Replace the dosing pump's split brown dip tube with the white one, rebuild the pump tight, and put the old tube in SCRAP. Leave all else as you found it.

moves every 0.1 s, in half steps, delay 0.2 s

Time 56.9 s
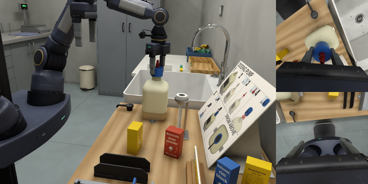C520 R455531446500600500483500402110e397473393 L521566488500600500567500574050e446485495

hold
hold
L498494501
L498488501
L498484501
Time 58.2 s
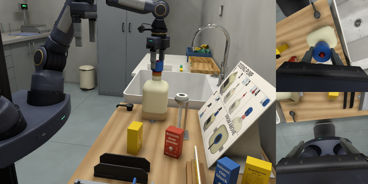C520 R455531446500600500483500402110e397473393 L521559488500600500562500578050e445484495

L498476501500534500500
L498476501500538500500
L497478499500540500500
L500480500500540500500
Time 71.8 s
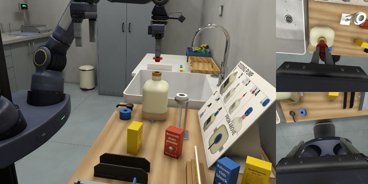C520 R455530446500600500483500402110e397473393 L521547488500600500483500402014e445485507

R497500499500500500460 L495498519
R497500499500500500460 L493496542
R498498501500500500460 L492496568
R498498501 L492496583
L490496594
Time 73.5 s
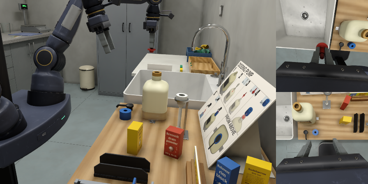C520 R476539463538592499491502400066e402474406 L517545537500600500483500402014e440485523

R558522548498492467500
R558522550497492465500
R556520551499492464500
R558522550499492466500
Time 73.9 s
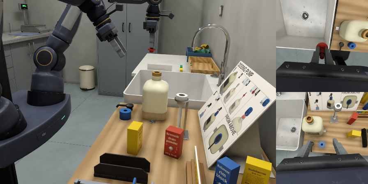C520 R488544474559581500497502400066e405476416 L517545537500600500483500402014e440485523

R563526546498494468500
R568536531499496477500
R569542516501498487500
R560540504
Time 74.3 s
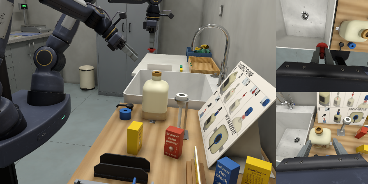C520 R501550484576565502502500400066e406481431 L517545537500600500483500402014e440485523

R543530500
R521514498
R505504496499500498500
hold
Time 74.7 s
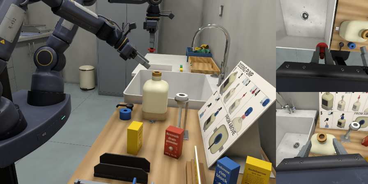C520 R513558487579561502503500400066e413488439 L518545537500600500483500402014e440485523

hold
hold
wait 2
R495496498
hold
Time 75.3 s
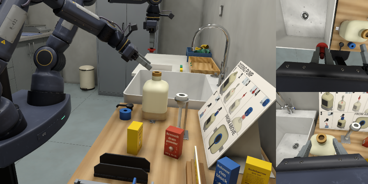C520 R514558487580561502503500400066e413488440 L517545537500600500483500402014e440485523

hold
hold
R511508500
R523518504502498499500
R529524504
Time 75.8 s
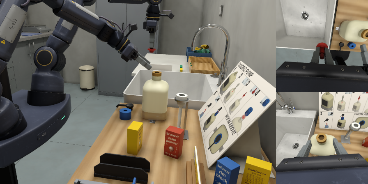C520 R513558487580561502503500400066e413488439 L517545537500600500483500402014e440485523

R528520500
R525518499
R521516498
R515514500
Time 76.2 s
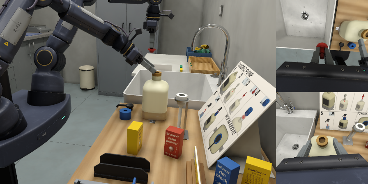C520 R519562488580560503504500400066e418491442 L517545537500600500483500402014e440485523

R511508500
R506504498
R503502497
hold
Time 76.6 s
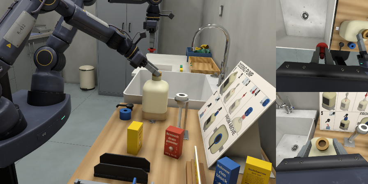C520 R523566488580560503504500400066e421494443 L517545537500600500483500402014e440485523

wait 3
R497498499500500500460
R497498499500500500460
R497498499500500500460
hold
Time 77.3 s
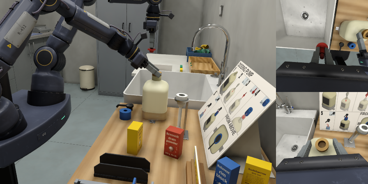C520 R524566488580560503504500400066e422495443 L517545537500600500483500402014e440485523

R497498499500500500460
R497498499500500500460
hold
hold
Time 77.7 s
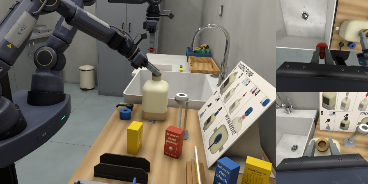C520 R524566488579561503504500400039e422495443 L517545537500600500483500402014e440485523

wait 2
R497494499
R497492499
R497486499
R497482499
R497484497
R499482496
R497478499
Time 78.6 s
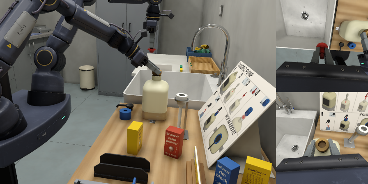C520 R524564488580561503504500400039e422494442 L517545537500600500483500402014e440485523

R496476500
R497482497
hold
hold
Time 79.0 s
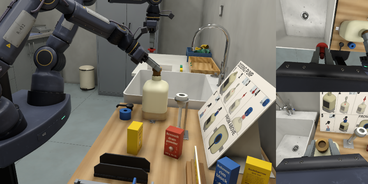C520 R524560488579561503504500400039e421493441 L517545537500600500483500402014e440485523

hold
R497484499
R497470499
R497458499
R497454497
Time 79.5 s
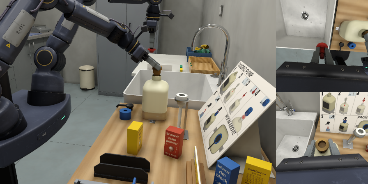C520 R524559488580561503504500400039e421492440 L517545537500600500483500402014e440485523

R497446499
R497444499
R497442499
R497446497
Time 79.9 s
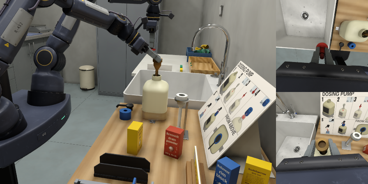C520 R524550488579561503504500400039e421490436 L517545537500600500483500402014e440485523

R497448499
R497450499
R497454499
R497458499
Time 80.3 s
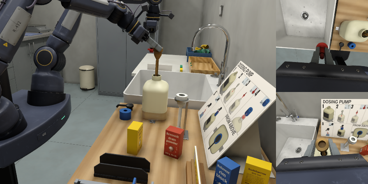C520 R524538488579561503504500400039e420488433 L517545537500600500483500402014e440485523

R499462498
R499466496
R497472497
R495476498
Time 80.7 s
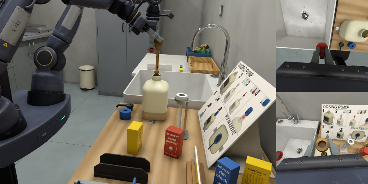C520 R524530488579561503504500400039e421488432 L517545537500600500483500402014e440485523

hold
R497494499
hold
hold
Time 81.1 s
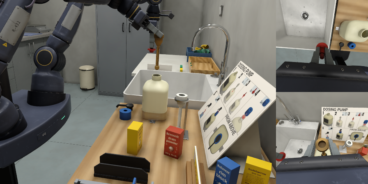C520 R524526488579561503504500400039e420487431 L517545537500600500483500402014e440485523

R490500480506506500500
R482502460513512499500
R473504436520520501500
R466508419525524503500
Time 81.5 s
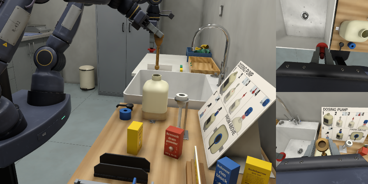C520 R523526487579561503502502400039e420487431 L517545537500600500483500402014e440485523

R462510409529528504500
R460510410529528504500
R461508412527528502500
R460508410529528502500
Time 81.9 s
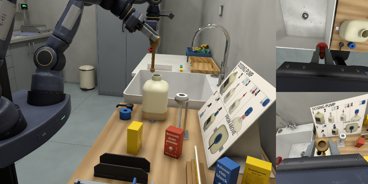C520 R517527471579561501486519403039e411479421 L517545537500600500483500402014e440485523

R460508410529528504500
R460508408529528504500
R462508408529528504500
R462510409527528504500
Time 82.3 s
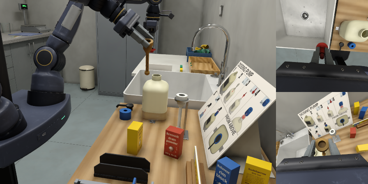C520 R510530454578563498468537413039e402475410 L517545537500600500483500402014e440485523

R461510412527526502500
R461510412529526502500
R460510410529528504500
R460510410529528504500
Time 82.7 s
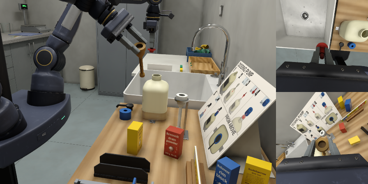C520 R502532435576565496451553430039e394473397 L517545537500600500483500402014e440485523

R462510414527528502500
R461510412527528502500
R461510412529528502500
R461510412529528504500
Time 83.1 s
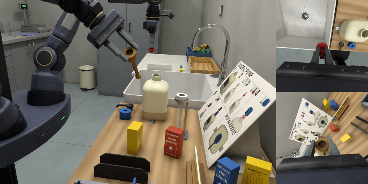C520 R495534417574567495439564454039e385474382 L517545537500600500483500402014e440485523

R462510414527528504500
R462512414527528502500
R464516413526528501500
R463518416529530502500
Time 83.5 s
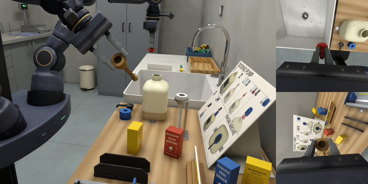C520 R487536399571570495431569481039e377479367 L517545537500600500483500402014e440485523

R464520420527530502500
R465522421527530502500
R466524425524530501500e460532470
R464528426524532501500
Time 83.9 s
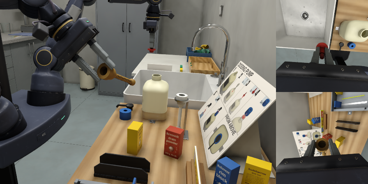C520 R480540382569572494429570510039e367486357 L517545537500600500483500402014e440485523

R465530428524532501500
R466530430522530502500
R466530430522532502500e467520492
R466530430523532499500
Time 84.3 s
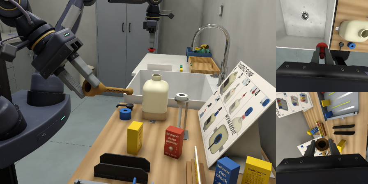C520 R473546366567574492434565538039e358492352 L517545537500600500483500402014e440485523

R466532430523532499500
R466532430524532501500
R467532431524532501500e480512497
R466534430524532501500
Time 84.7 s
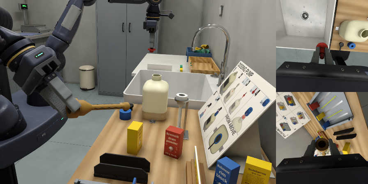C520 R466553351565575490445556562039e351496351 L517545537500600500483500402014e440485523

R467532431522530502500
R464530430522532502500e486514497
R465530432522532502500
R464532430523532499500
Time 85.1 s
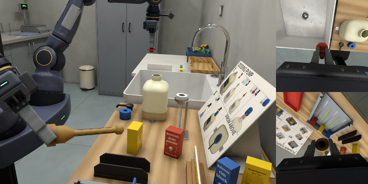C520 R460560337561578489460542581039e347498350 L517545537500600500483500402014e440485523

R466534430523532499500
R467534431522532502500e497516486
R467532431522532502500
R466532430524532501500
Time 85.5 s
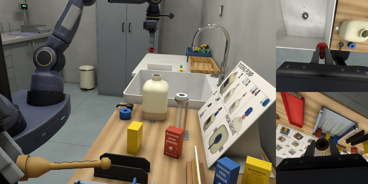C520 R453567322559580489480527594039e345501349 L517545537500600500483500402014e440485523

R465532432524532501500
R465532432522530502500e501522476
R472526444518526502500
R480518460513518499500
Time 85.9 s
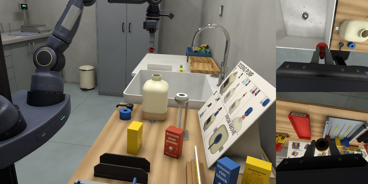C520 R446574308555583490503510599039e345505345 L517545537500600500483500402014e440486523

R488508479506510500500
hold
hold
hold
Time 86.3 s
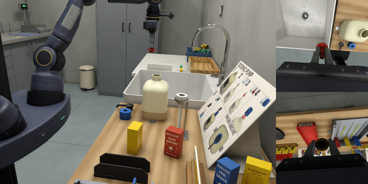C520 R442579299554584492516500599039e345509342 L517545537500600500483500402014e440485523

hold
hold
R500498504
hold
hold
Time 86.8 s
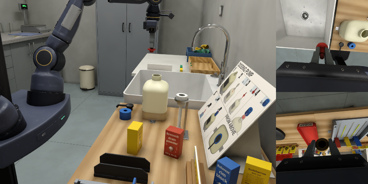C520 R442579299553584491516500599039e345509342 L517545537500600500483500402014e440485523

hold
R505504491
R515512479500502500500
R527524464
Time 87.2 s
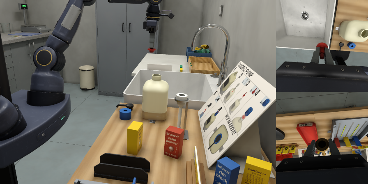C520 R442579299553584491516500599039e345508342 L517545537500600500483500402014e440485523

R535530452
R538532449499502498500
R538532449e538544455
R538534449498504501500
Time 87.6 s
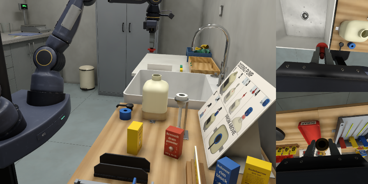C520 R449584291553584491517499599039e351513335 L517545537500600500483500402014e440485523

R536534449
R531540458
R524550467499502498500
R515562479
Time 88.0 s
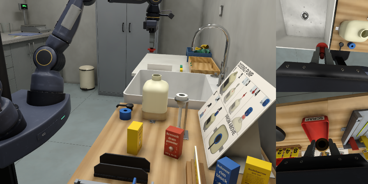C520 R457592280553584490519500598039e360522326 L517545537500600500483500402014e440485523

R505564491
R500558500
R497540503
R499524503e500520496
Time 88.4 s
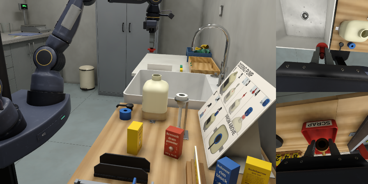C520 R460605276553584490519499598039e365531321 L517545537500600500483500402014e440485523

R499514503
R498508501
R498504501
hold
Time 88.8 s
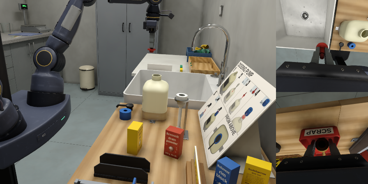C520 R460610276553584490520500598039e365535320 L517545537500600500483500402014e440486523

hold
hold
R499498503500500500514
R499498503500500500508
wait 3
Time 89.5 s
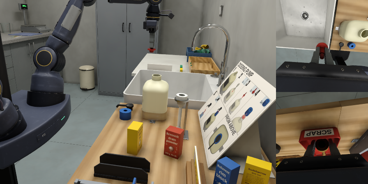C520 R460611277553584490520500598039e365535320 L517545537500600500483500402014e440486523

hold
hold
hold
R498486501
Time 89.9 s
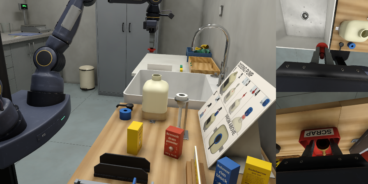C520 R460611277553584490520500598047e365535320 L517545537500600500483500402014e440486523

R498466501
R499438503
R498412505
R498418507498498501500
R498456505
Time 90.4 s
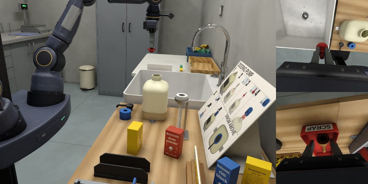C520 R460605276553584490520500598047e365532321 L517545537500600500483500402014e440486523

hold
hold
hold
R497462525496492500519
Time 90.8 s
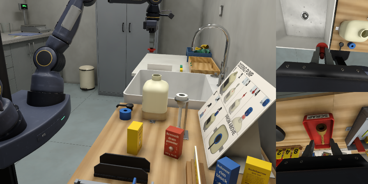C520 R459595277553584489519501598047e364526324 L517545537500600500483500402014e440486523

R494428550489484500500
R490420573483478500500e465442537
R489434586481472501500
R490444590480470499500
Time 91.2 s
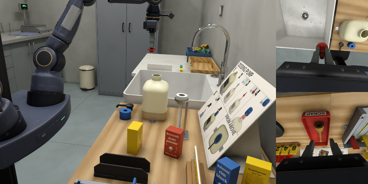C520 R459588282553584490514504599047e362521327 L517545537500600500483500402014e440486523

R492444595480468499500
R493446597481468501500
R494446595481468501500e470466544
R496452589479468502500
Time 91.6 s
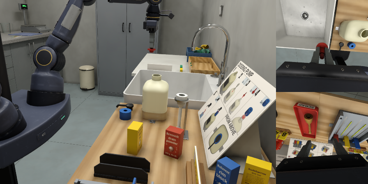C520 R457575300556582489493518598066e354509336 L517545537500600500483500402014e440485523

R501458585478466500500
R509468578478468500500e489486521
R517474575477468501500
R520476572477468501500e506486510
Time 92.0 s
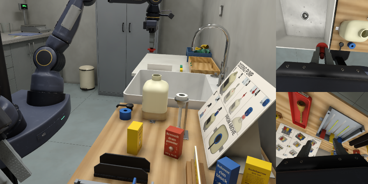C520 R457566318557581489471532590066e349502345 L517545537500600500483500402014e440485523

R522476573475468501500
R521476569477470502500e513488506
R521478569477470502500
R521476571477470501500
